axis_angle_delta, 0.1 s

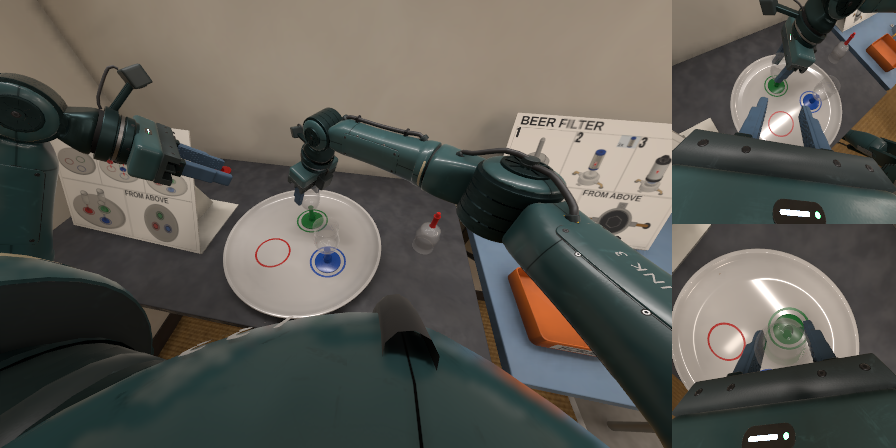R 520 193 106, 16 30 -94, 89 -47 0, 53. L 385 299 257, 53 -52 -67, -70 -72 1, 44. Base. Camera 105 18 500, 64 15 -76, 23 -97 0

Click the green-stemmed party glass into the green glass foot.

right position: 0.0 0.0 0.0; gripper: 8.8
left position: 0.0 0.0 0.0
base: 0.0 0.0 0.0
